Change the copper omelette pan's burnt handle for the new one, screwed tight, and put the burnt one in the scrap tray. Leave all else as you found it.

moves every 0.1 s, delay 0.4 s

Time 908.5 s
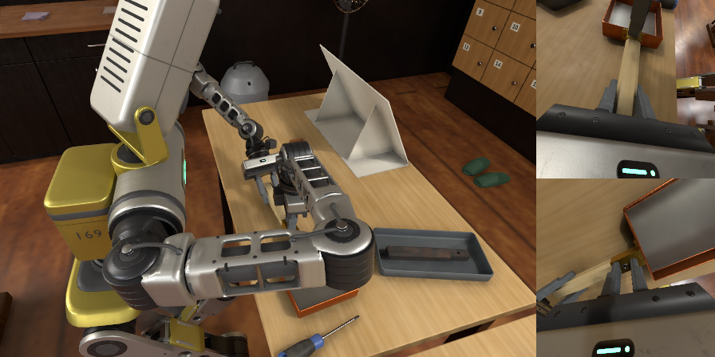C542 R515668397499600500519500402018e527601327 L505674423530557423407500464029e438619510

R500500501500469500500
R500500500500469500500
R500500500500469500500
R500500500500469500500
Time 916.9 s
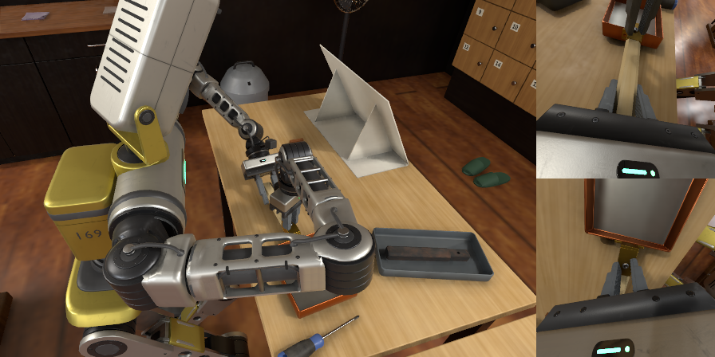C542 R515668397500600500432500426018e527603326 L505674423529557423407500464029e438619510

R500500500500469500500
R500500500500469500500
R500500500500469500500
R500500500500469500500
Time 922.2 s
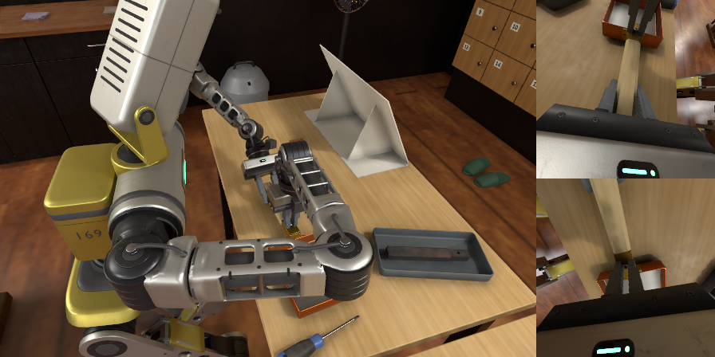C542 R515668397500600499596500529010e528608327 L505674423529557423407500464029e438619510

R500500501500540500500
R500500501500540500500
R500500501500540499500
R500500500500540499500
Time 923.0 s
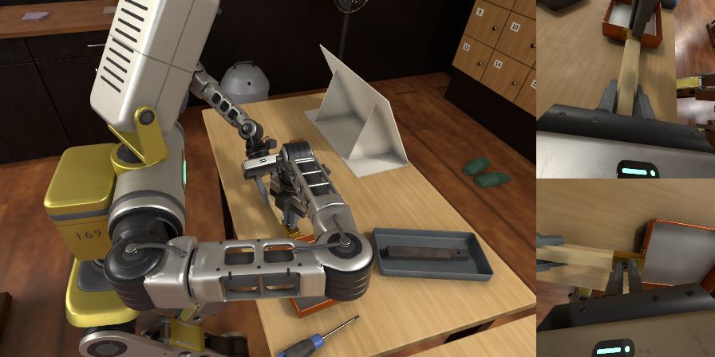C542 R515668397499600499562500422010e528607327 L505674423529557423407500464029e438619510

R500500500500540500500
R500500500500539500500
R500500500500540499500
R500500500500540499500
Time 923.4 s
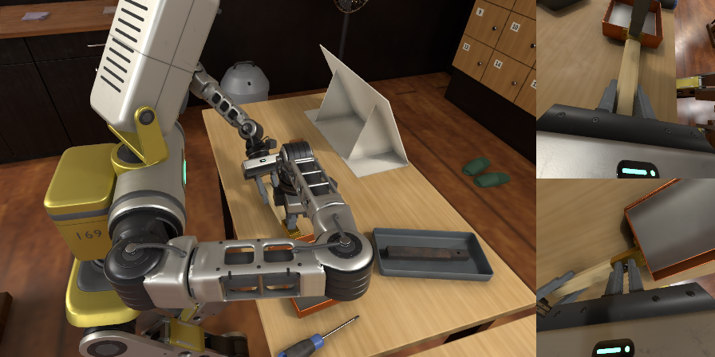C542 R515668397499600500507500400010e528607326 L505674423529557423407500464029e438619510

R500500500500540500500
R500500500500540500500
R500500500500531500500
R500500500500515500500
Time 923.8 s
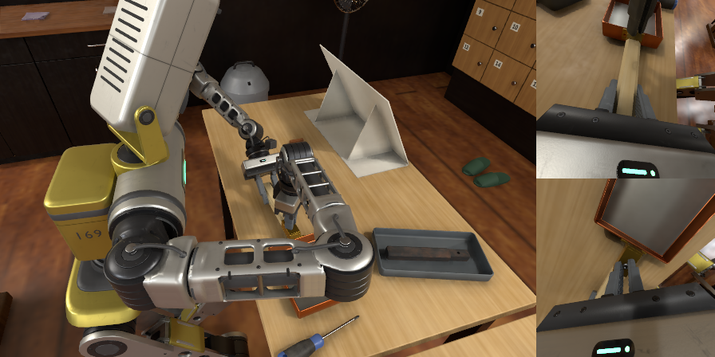C542 R515668397499600500457500410010e527607326 L505674423529557423407500464029e438619510

hold
hold
R500500500500500500508
hold
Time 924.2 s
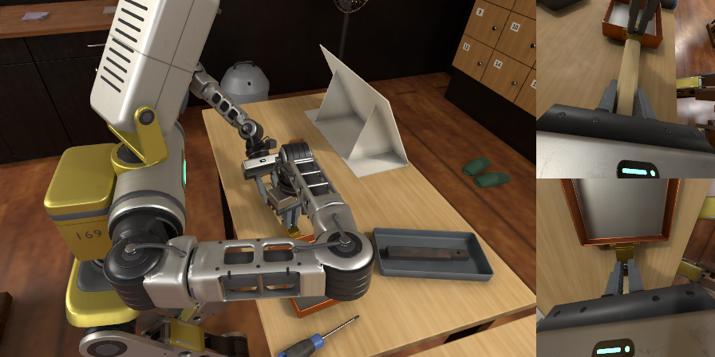C542 R515668397500600500412500452010e527606326 L505674423529557423407500464029e438619510

hold
hold
hold
hold
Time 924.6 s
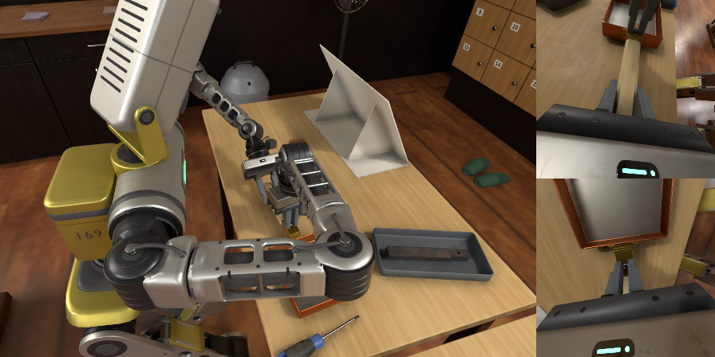C542 R515668397500600500410500455011e527606326 L505674423529557423407500464029e438619510

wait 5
R500500500500493500500
R500500500500481500500
R500500500500472500500
R500500500500469500500
R500500500500469500500
R500500500500469500500
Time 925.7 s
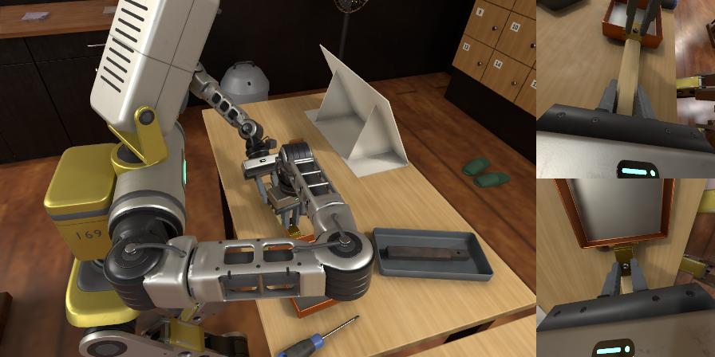C542 R515668397500600500412500452018e527606326 L505674423529557423407500464029e438619510

R500500500500469500500
R500500500500469500500
R500500501500469500500
R500500500500469500500
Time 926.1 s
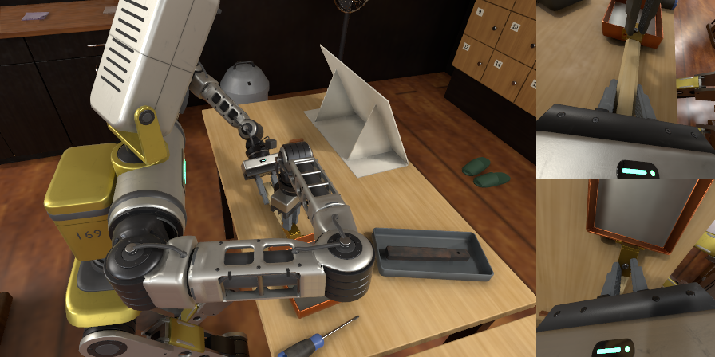C542 R515668397500600500441500419018e528607326 L505674423529557423407500464029e438619510

R499500500500469500500
R499500499500469500500
R500500500500469500500
R501500500500469500500
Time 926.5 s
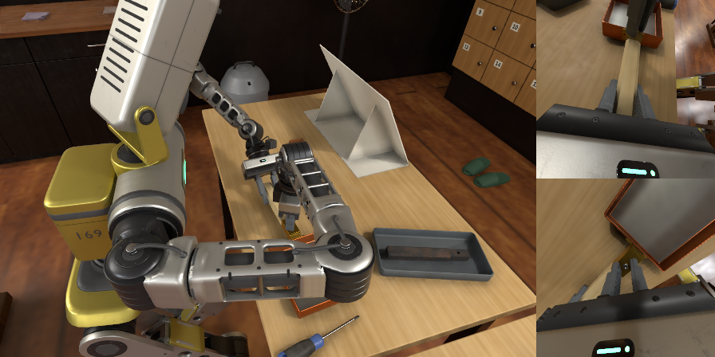C542 R515668397500600500484500401018e528608326 L505674423529557423407500464029e438619510

R500500500500469500500
R500500500500469500500
R500500500500469500500
R500500500500469500500
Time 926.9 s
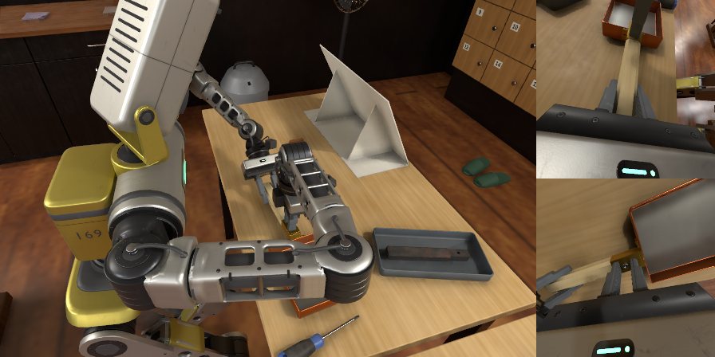C542 R515668397500600500530500405018e528608326 L505674423529557423407500464029e438619510

R500500500500469500500
R500500500500469500500
R500500500500470500500
R500500500500470500500
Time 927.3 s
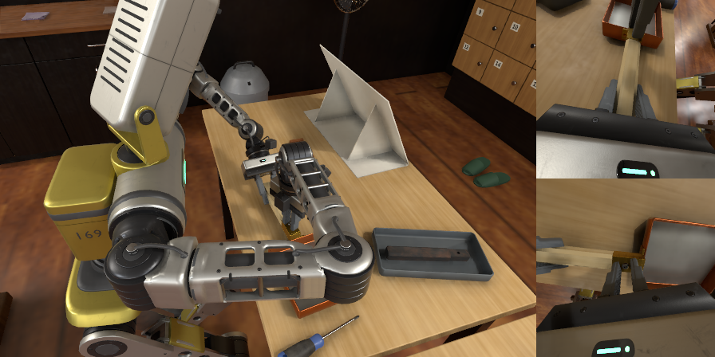C542 R515668397500600500570500428018e528609326 L505674423529557423407500464029e438619510

R500500500500469500500
R500500501500469500500
R500500500500469500500
R500500500499469500500
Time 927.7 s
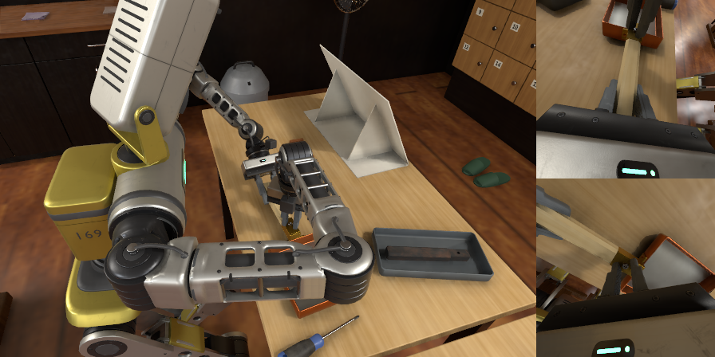C542 R515668397500600499594500467018e528609326 L505674423529557423407500464029e438619510

R500500500499469500500
R500500500500476500500
R501500499500488500500
hold
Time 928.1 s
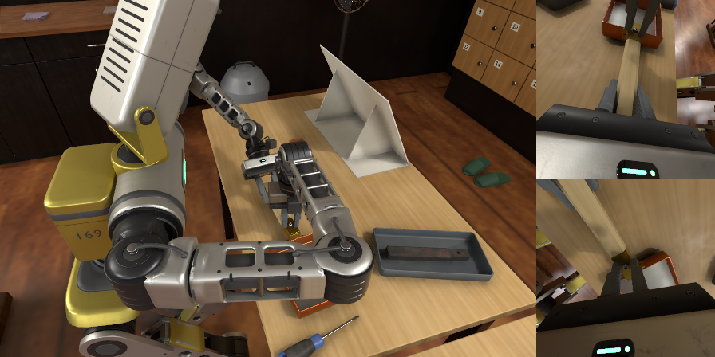C542 R515668397500600500599500513018e528609326 L505674423529557423407500464029e438619510

hold
hold
hold
hold
